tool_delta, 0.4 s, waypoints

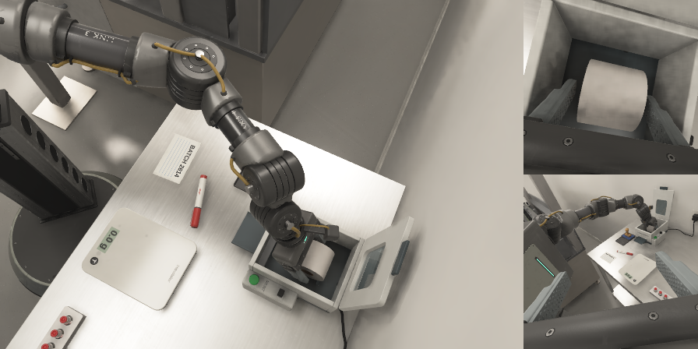R -678 403 76, 81 35 47, 49 4 -87, 110. L 123 880 198, 42 88 -21, -44 0 -90, 85. Camera 947, 1 91 41, 100 -2 0

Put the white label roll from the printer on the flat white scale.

R500500500 L499500505500502500470
